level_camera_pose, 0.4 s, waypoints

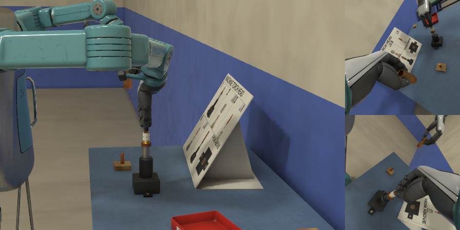R -65 353 1501, 0 100 0, -14 0 99, 2, tips 16 37 124, 24 53 125, 6 55 125. L -139 266 1831, 0 100 1, -87 0 49, 18, tips 15 -30 124, 24 -63 125, 7 -63 124. Base. Camera 545, 0 22 98, 100 -2 0
R484588625500600500486500599002t500500500i500500500m500500500 L465566708500600501413500549018t500500500i500500500m500500500 B500500500

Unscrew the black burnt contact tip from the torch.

R484588626501600500419500558000t498510497i498494498m500495498 L465566708500600501413500549003t502474490i498514495m499513493 B500501500
